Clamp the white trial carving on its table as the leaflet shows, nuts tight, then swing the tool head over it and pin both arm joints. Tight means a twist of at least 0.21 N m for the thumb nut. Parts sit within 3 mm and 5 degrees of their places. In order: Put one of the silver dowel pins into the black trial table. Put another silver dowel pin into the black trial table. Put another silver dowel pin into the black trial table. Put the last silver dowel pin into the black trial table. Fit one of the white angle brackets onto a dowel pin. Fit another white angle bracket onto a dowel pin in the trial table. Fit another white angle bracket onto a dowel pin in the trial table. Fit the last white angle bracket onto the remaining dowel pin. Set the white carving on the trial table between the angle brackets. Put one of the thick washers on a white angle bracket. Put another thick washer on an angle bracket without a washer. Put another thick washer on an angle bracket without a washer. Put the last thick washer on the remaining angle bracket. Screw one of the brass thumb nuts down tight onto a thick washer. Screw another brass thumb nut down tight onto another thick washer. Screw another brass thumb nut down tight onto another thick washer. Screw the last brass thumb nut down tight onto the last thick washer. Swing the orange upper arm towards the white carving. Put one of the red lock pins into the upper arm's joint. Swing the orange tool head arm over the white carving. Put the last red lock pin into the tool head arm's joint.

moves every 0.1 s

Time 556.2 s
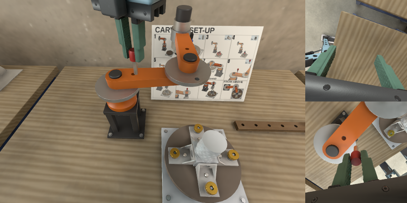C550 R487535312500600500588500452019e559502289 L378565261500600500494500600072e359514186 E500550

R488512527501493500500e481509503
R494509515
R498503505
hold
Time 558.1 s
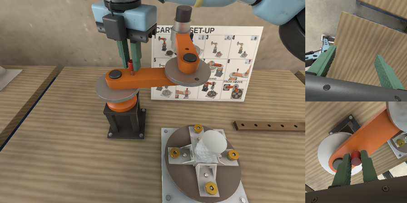C550 R485547317500600501590500457019e556509291 L378565261500600500494500600072e359514186 E500550

R500517500
R500510500
hold
hold
R500501500500500500517
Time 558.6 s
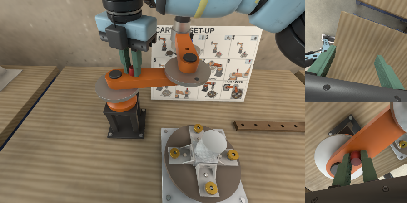C550 R485550317500600501590500457019e556511292 L378565261500600500494500600072e359514186 E500550

hold
hold
hold
R500494500
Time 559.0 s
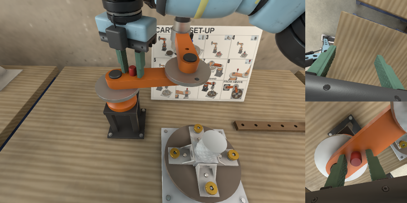C550 R485551317500600501590500457036e557511292 L378565261500600500494500600072e359514186 E500550

R500484500
R504474503500499500500
R511468508500496500500
R522472516500492500500e509482493
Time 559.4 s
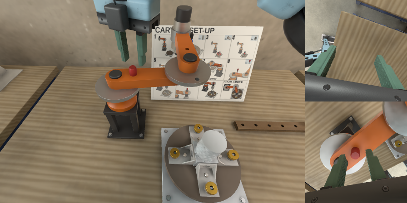C550 R487541319500600501591500459036e556507291 L378565261500600500494500600072e359514186 E500550

R533481523500489500500e517484494
R539489527500487500500e521495498
R540496529500486500500e520502501
R540500530500485500500
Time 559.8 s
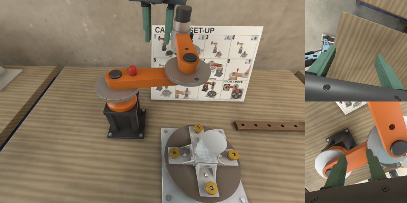C550 R503535330500600501597500478036e564503289 L378565261500600500494500600072e359514186 E500550

R541502529500485500500
R537506525500487499500e515502499
R529509520500490499500e512499497
R517508513501494500500
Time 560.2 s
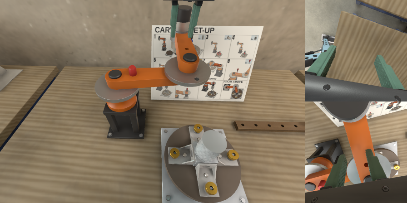C550 R519537341500600500600500497036e571505289 L378565261500600500494500600072e359514186 E500550

R507504506
R501501501500499500500
hold
hold
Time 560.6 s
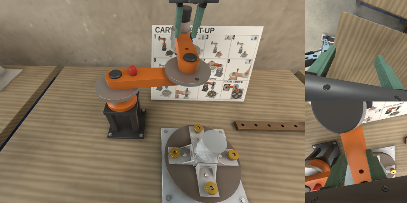C550 R521538343500600500600500500036e572505289 L378565261500600500494500600072e359514186 E500550

R500500500500500500536
hold
hold
hold
